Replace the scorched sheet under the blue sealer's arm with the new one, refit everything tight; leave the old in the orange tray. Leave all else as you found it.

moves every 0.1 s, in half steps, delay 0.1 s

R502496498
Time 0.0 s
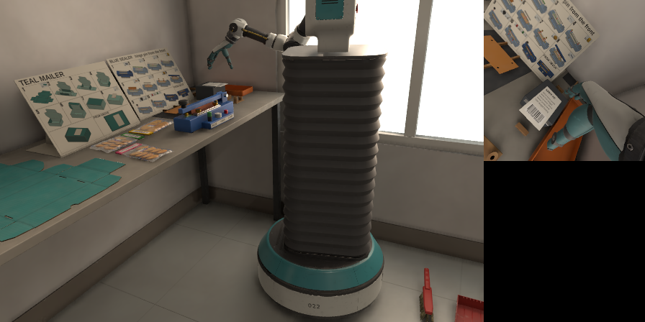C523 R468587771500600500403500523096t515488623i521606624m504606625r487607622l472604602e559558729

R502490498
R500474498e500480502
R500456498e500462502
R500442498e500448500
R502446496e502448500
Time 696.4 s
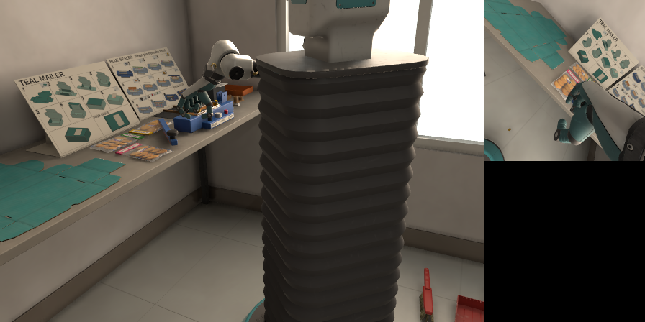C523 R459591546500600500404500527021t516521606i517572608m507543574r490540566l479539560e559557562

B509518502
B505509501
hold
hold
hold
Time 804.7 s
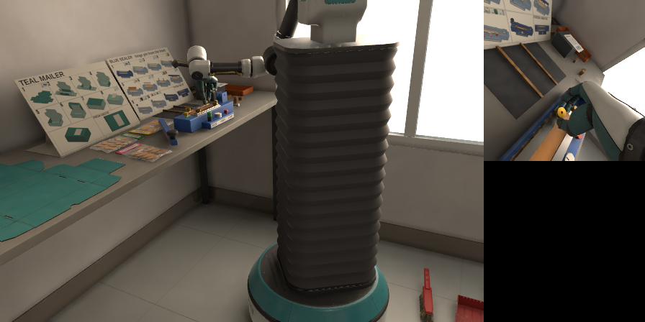C523 R455606674500600500523500597021t513528624i524565625m506563624r490542558l478541553e529561639

Ri500498500
R502496498t500502500
R500494498t500503500
R500494498498488500500t500499500i500504500m500504501
R500494498498448500500
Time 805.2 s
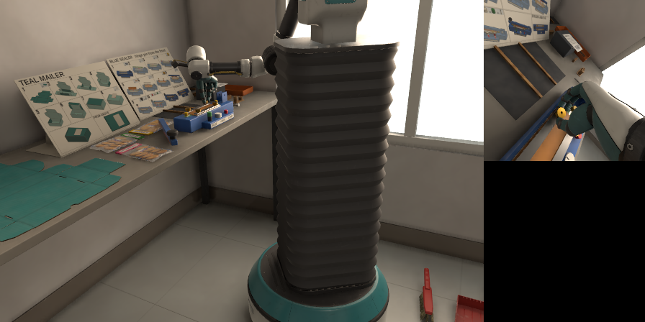C523 R455605674501600500520500598020t513529624i524564625m506564624r490542558l478541553e530561639

R502496500500410500500t500497499i500503500
R502496500500390502500t500498500i500501500m500503500r500499501l500499501
R502496498500384502500m500502500
R502496498500382502500t501499501i500501501r500500502l501498502
R500496496500384502500t502499500i500502500r500500502l501499504
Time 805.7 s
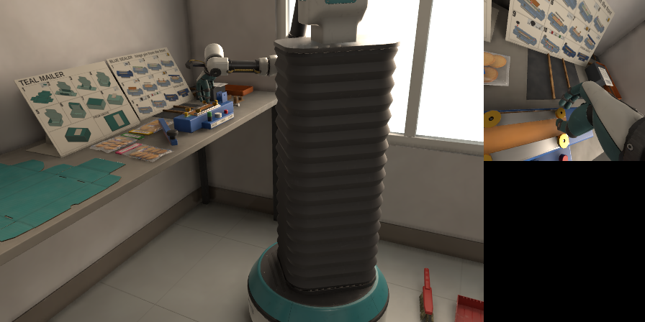C523 R455605674501600500437501578027t513526624i524567625m506569625r490541559l478540554e551562652

R500496496500384502500
R500496496500386502500t501499500i500501500r500500502l500500503
R500496498498394500500m500501500r500500502
R498496498498400500500l500500502
R498496498498408502500r500500502
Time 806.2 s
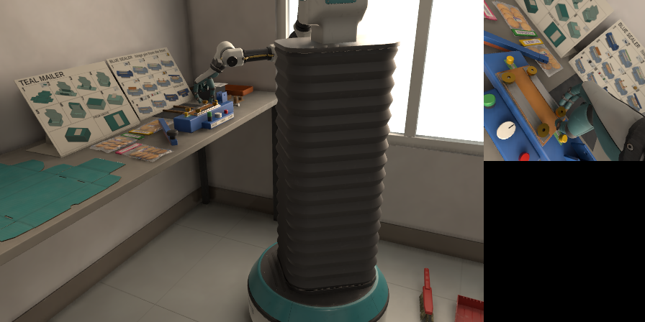C523 R455605674501600501400501495030t515524624i524569625m506569625r490541562l479539558e558548678

R500496498498414502500
R500496500498418500500r500500502l500500501
R498496500498418500500
R498496498498418500500r500500502
R498496498498416500500r500499501
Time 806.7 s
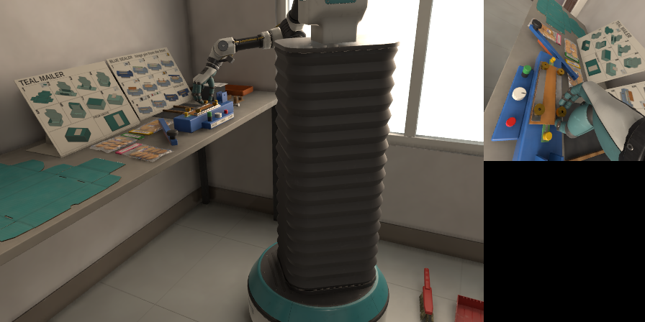C523 R455605674500600501428501430030t515524624i524569625m506570625r490541565l478539560e548539687

R498494496498406500500
R498494496498398500500t500505500i500496500m500495500
R500494496500392498500t501513497i499494498m500494498l501500499
R500494496500402498500t500504500i500496500m500496500l501500500
R500494496498474498500t500501500i500498500
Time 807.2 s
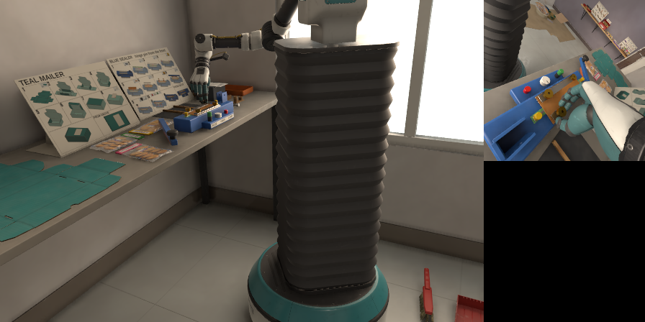C523 R455605674499600501504501400018t516532623i523564624m506565624r490540566l479539559e525543675

R500496496498552498500t501514496i499493499m500493498r500500499l500500499
R506498501500600498500t504535484i498483494m499483492r500500497l500500497
R506496499500610500500t506543476i497479491m499480489
R504496496500604500500t507536481i497480492m499485492r500500497l501500497
R503496494500594500500t507532485m500484493r500500497l501501498
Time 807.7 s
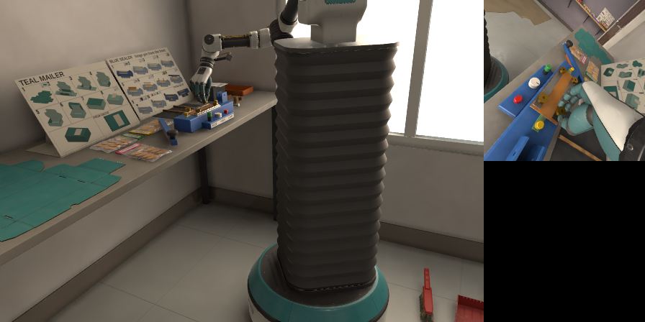C523 R455605674501600501441501419012t512536622i525563625m505562624r491540563l479539556e544540686

R501496494500588500500t507526488i497484494m500486494l501501498
R499496494500586502500t507521492i497487496m501489496r499500497l500500498
R498496496500584502500t507516495i497490497m500492497l500500498
R498496496500584502500t507509497i497494498m500495498r500501497l500500498
R498496496500590502500t506506499i498495499m500497499l500501498
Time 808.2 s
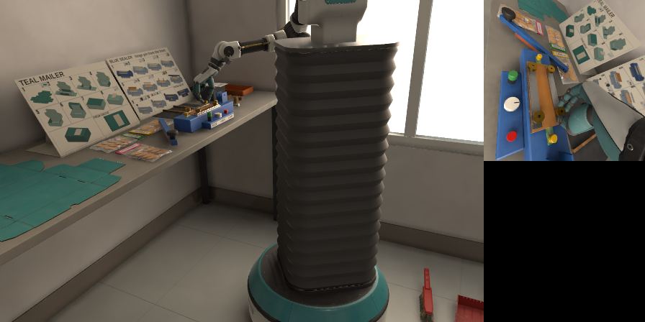C523 R455605674501600501402501479013t514534623i524563625m506561624r490540559l479540553e557545682

R498496496500596502500t504504499i498496499m500499499r500501498
R496496496500606500500t503505498i499494498r499501499l500501499
R496496496500614500500t502507498i499493498m500498499r499501499l500501499
R496496498502616500500t502510497i499492498m500497499
R498496498502616500500t502517495i498490497m500494498r500502499
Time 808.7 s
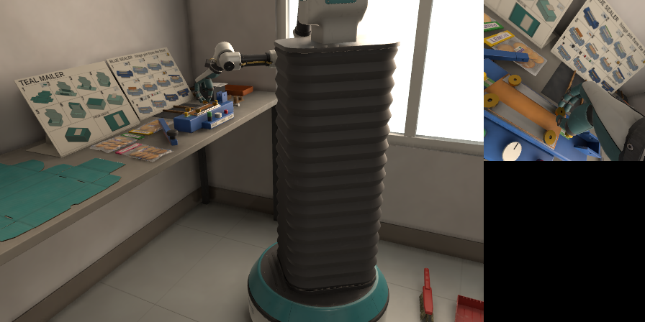C523 R455605674501600499422501563014t516532624i524563625m506561624r490542557l478541551e555560658

R498498498502618500500t503521493i498489496m500493497
R498498500502618500500t502516495i498492497m500495498r500501500
R498498500502618498500t501505498i499497499m500499499r500499500
R498496500502602498500t500499500i500501500m500501500
R498496500502530498500t500497500i500503500m500504500
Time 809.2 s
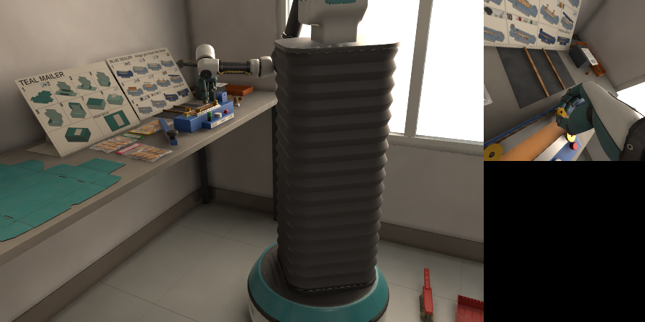C523 R455605673500600499507501600015t515531624i524562625m506560623r490542556l478541551e533562640

R500496500502448500500t501496500i500505500m500505500
R502496500502400500500i500505500m500504500
R504496498500386502500t501498499
R502496498500384502500t500499500
R500496498500384502500i500501500m500501500r500500501l500500501
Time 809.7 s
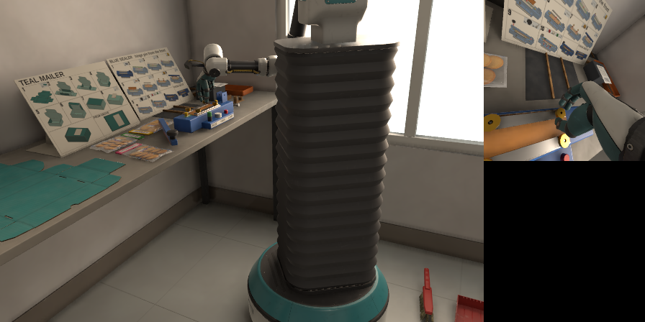C523 R455605674501600500440501580025t516527623i524568625m506565624r490542556l478541551e550563652

R500496498500386502500t499499501m500502501r500499504l500499501
R500496496500388502500t499499500m500503501l500498505
R500496496498392500500t499498500i500501500r500499507l500499503
R498496496498400500500l500499503
R498496498498408502500m501501501r500500504l501499503
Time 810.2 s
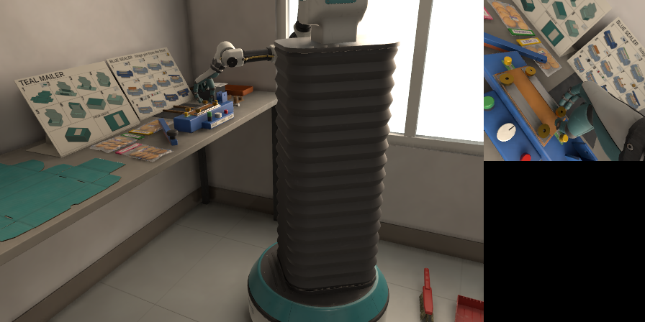C523 R455605673501600501400501498029t515525624i524569625m506568625r490540563l478540555e559549677

R498496498498414502500r500500502
R500496500498416500500r500500502l501499503
R498496500498418500500
R498496500498418500500t500500501
R498496498498418500500l500501501
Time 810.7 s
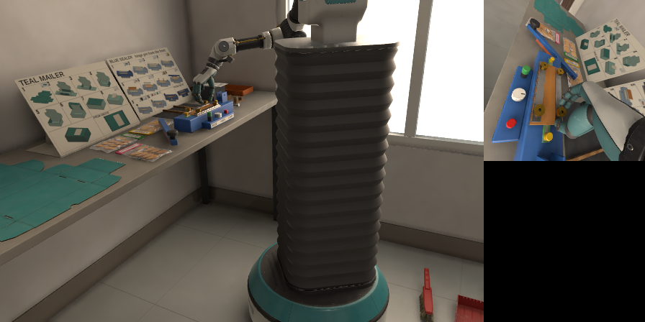C523 R455605674500600501427501432030t515524624i524569625m507569625r490540566l479538559e549539687

R498494496498410500500
R498494496498402498500t500504500i500498501m500496500
R498494496500394498500t500505500i500497501
R500496496500390498500i500496501
R501494494498420498500t500507499i499497499m499497499
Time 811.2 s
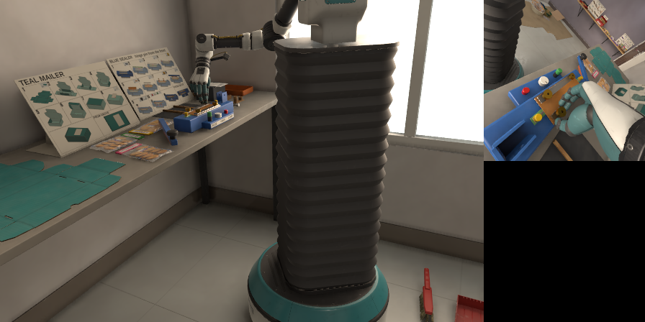C523 R455605674499600501502501400023t515528625i524567626m507566626r490540566l479539560e526543676

R501494494498460498500t500501500i500498500m500499500
hold
Rt499499500
R504494498
hold
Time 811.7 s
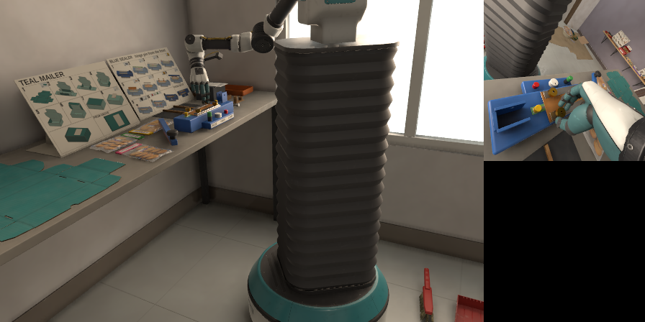C523 R455605673499600500520500402021t515528625i524565626m507565625r490540566l479539560e520543672

hold
R500498498502544500500t500504499i500497499m500498499
R502498500502588500500t501510497i499494498m499496498r500500498l500500499
R506496501500610500500t502517495i499491497m499493497r500500497l500500497
R504494498498608502500t503521492i498488496m499491496l501500497
R502496498498600502500t503521493i498487496m500490497r500500497
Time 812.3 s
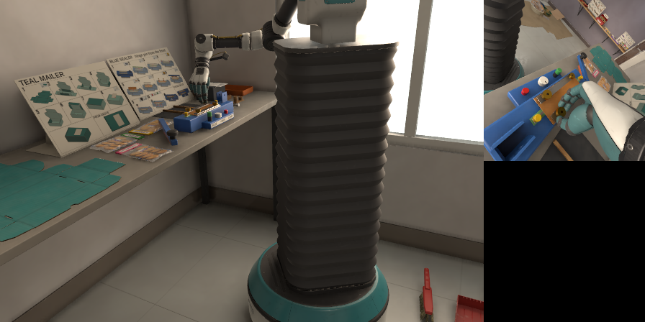C523 R455605674500600501465501406014t514533623i524563625m506562624r490540564l478539558e539541684

R500496496500592502500t504519493m500491496r500500497l501501498
R500496496500588500500l500500498
R500496496500586502500t503516495i498490497m500493497r500500497l500500498
R500496496500584502500t503512496i498492497m500494497l500500498
R500494496500584502500t502509497i498494498m500496498r500501497l500501498
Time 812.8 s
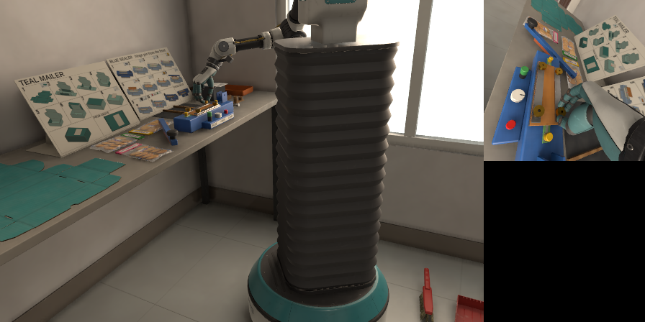C523 R455605674501600501413501451013t514534623i525562625m506561624r490540561l479540555e553540686

R498496498500588502500t502507498i498495498m500497499l500501498
R498496498502596502500t502506499r500501498l500501498
R498496498502604500500t502508498i499493498r500501498
R498496498502610500500t502511497i499492498m500496498l500501499
R498496500502616500500t502510497r499501499l500501499
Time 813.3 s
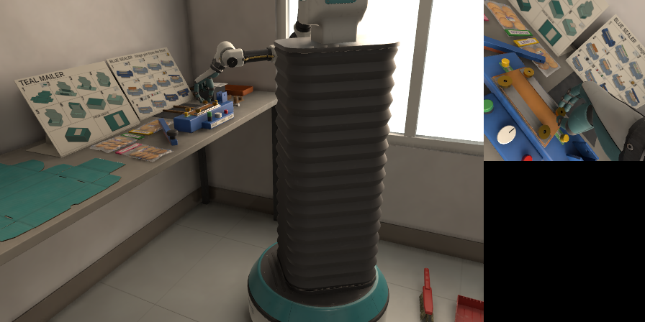C523 R455605674501600499407501536015t515532624i524563625m506561624r490542557l478541552e558557665

R498496500502616500500m500496499r499501499
R498496500502618500500i498493498m500497499
R498498500502618498500t501508498i499495499m500498500
R500496498502616498500t501503500i500498500m500500499
R500496498502606498500t501500500i500501500m500501500
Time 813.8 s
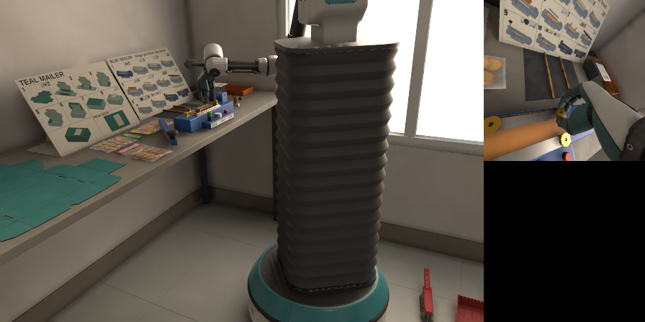C523 R455605674500600498479501598015t514531624i524561625m506560624r490542556l478542551e538563642

R500496500502538498500t501498500i500504500m500503500
R500496500502454498500t501496500i500506500m500505500
R502496500502402500500t501494500i500507500m500508501r500498504l500499501
R504496498500388500500t501495500m500506501r500499504l501498505
R504496496500386500500r500498507l500498504
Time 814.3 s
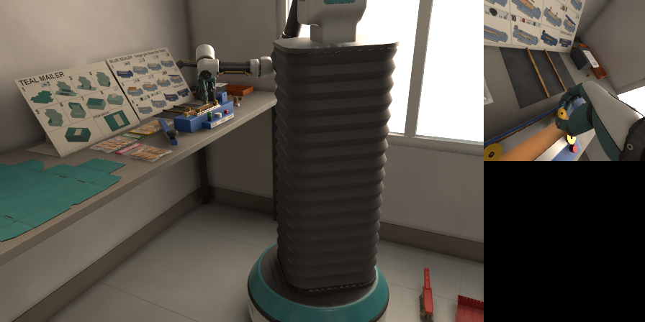C523 R455605674501600500468501595027t515526624i524568625m506567624r490541558l478541551e545563647

R500496496500382502500t500499500l501498506
R500496496500384502500r500499504
R500496498500384502500t500501500l501500504
R500496498498390502500r500500502l500500502
R498496498498400500500
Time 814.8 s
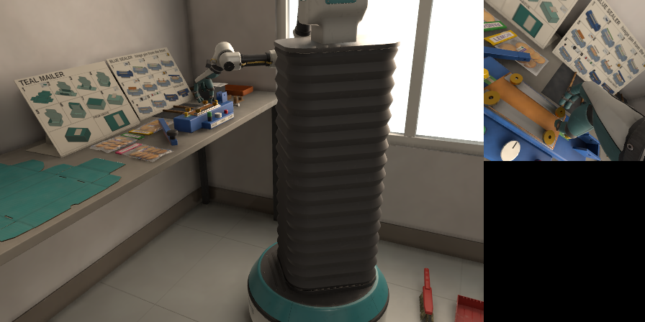C523 R455605674501600501403501525030t515524624i524570625m506569625r490540564l479539559e559552673

R498496496498406500500
R498496498498412500500r500500501
R500498500498416500500
R500496500498418500500
R498496498498418500500
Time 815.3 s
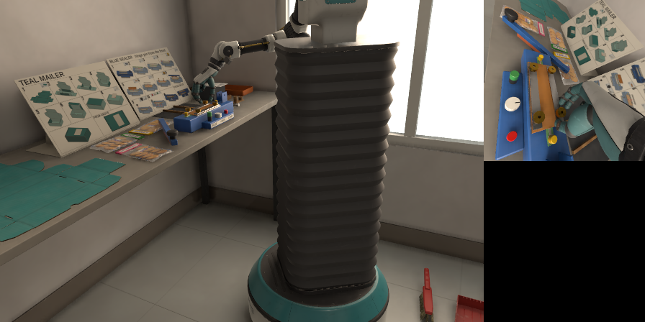C523 R455605674501600501413501450030t515524624i524570625m506569625r490540566l478539559e552540687

R498494498498416500500
R498494498498410500500
R498494498498402500500t500502500i499497500m500498500
R498496496498394500500t501508498i499496499m500497499
R501496494498390500500t500501500i500499500m500499500
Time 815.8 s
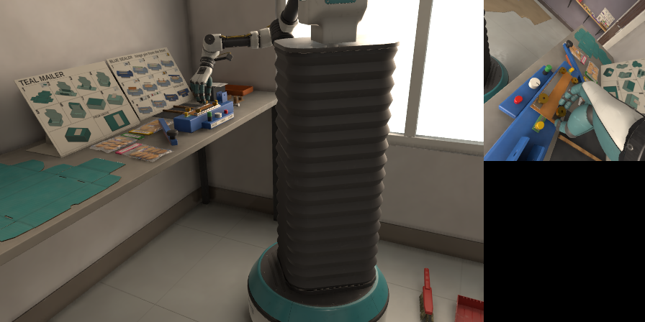C523 R455605674499600501472501404028t515525624i524568625m506568625r490540566l478539559e532542680

R501494494498446498500t500504500i500496500m500496500
R502494496500532498500m500497501
R506496501502592498500i500496500m500496500
R508496501500610500500t500508498i499496499m500496499r500501499
R504496498498606500500t502522492i498489496m500490495r500500497l501501498
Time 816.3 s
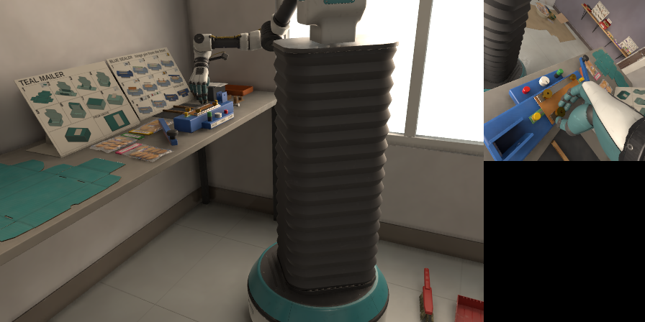C523 R454605674500600502479502402019t515530624i524564625m506564625r490540566l478539559e533542680

R500496496498594502500t503531487i498484494m499485493
R498496496500586502500t503525489i498486495r500500497l501501497
R498496498500584502500t503524490r500500497
R496496496500582502500t503522491m500487494l501500498
R498500498500584502500t502517494i498489497m500489495r500500497l500500498
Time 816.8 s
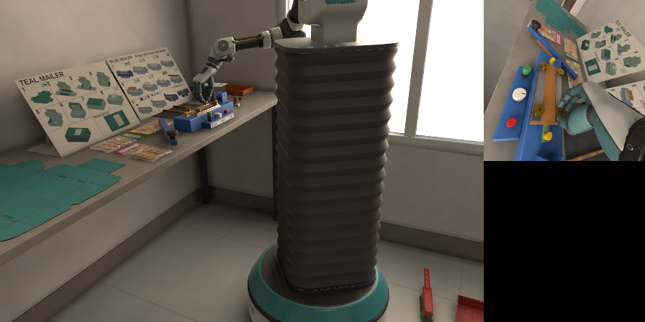C523 R455604674500600501411501454006t515539621i523559624m505561624r490540562l479540556e555541686

R500504498500588500500t502512495i499494498m500493497l500500498
R500504498500592500500t503508497i499497499m500495498r500501497l500500498
R500504500502600498500t502504499i499500500m500498499r500501497l500501498
R500504500502608498500t502500500i500501500m500499499l500501498
R500504500502614498500t502498501i500502501m500501500r500501498l500501498
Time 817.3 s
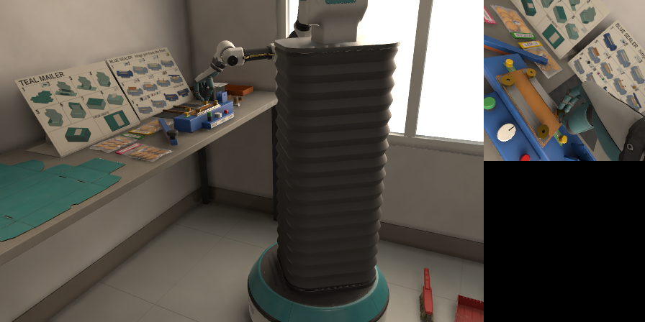C523 R455604673500600499405500531005t514539622i523558624m506560624r490541558l478541553e558556667

R500506500500616498500t501497501i500503501r500502499
R500506498500616498500t501498501r500501500
R502506498500616496500t501501500i500502501m501500500r500501500
R500506496500616496500t501500500i500502501r500500501l500500501
R500504496500616496500t501497501i500502501m500501501r500500503
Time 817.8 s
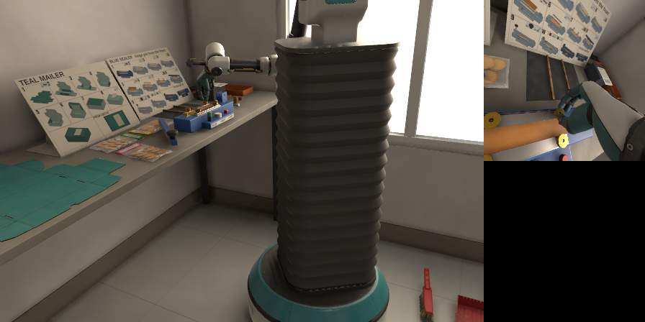C523 R455604674499600499473501596009t514537622i523560624m506561624r490542557l478541551e540563644

R500504496502562496500t501489502i501508501m500507502r500497505l500499504
R500504498502476496500t502487502i501509500m500508501r500498507l501498507
R502504496500412496500t502485502i501507500
R505506494498388498500t503485502i500503500m500503500
R505506494500384498500t501485502r500500502
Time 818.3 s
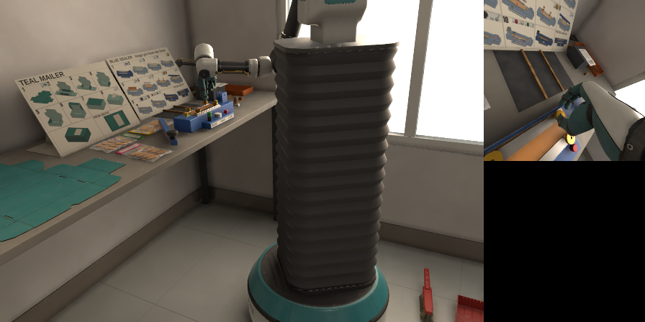C523 R455604674500600500474500597026t515528623i524569625m506569625r490540564l479539559e544563646

R502498496500382500500t500496500l500500501
R500498496500382500500t500502500
R500498496500384500500t499505500
R500498496500388500500
R500496496500394500500
